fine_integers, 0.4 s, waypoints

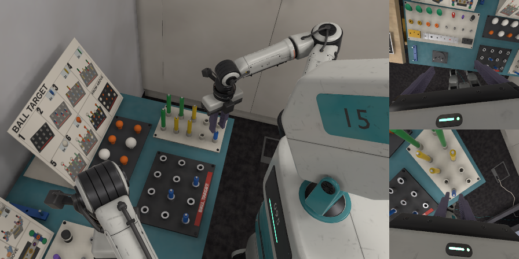R 209 -459 941, 1 0 -100, -88 -48 -1, 29. L 470 59 1216, 0 0 -100, 0 -100 0, 128. Camera 374 313 1949, -7 -60 -80, -100 4 6
20876,-45863,94131,-27034,15971,-116,2948,46972,5915,121591,31411,26,-11,12800

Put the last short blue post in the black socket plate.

20930,-45771,89416,-27050,15986,-118,2948,46969,5918,121599,31413,23,-5,12800
